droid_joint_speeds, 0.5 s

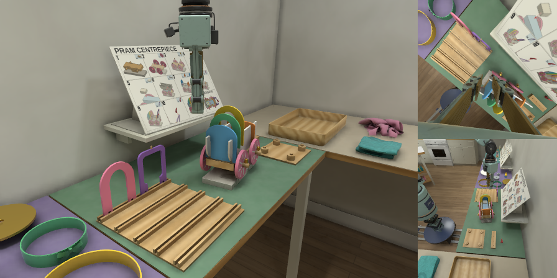R joints -7 38 96 -1 47 -28, 825 94 276, -1 -2 -100, 59 -81 1, 32. Torso joints 192. Base. Camera 302 731 462, 57 -75 -34, -80 -61 0

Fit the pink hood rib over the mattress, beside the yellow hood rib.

[-0.28, 0.22, -0.32, 0.01, 0.10, -0.76, 0.82, 0.000, 0.000, 0.000, 0.000]
